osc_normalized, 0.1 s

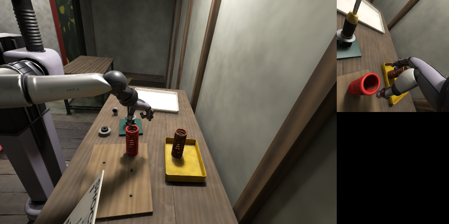R 528 -237 187, 0 0 -100, 80 60 0, 72, tips 13 -3 105, 20 81 106, 5 81 106, -9 34 55. Base. Camera 572 -757 539, 10 86 -50, 99 -5 12

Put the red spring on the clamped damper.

[-0.013, 0.003, 0.000, 0.005, 0.001, 0.016, -0.78, 0.000, 0.000, 0.000, 0.000, 0.000, 0.000, 0.000, 0.000, 0.000, 0.000, 0.000, 0.000, 0.000, 0.000, 0.000]
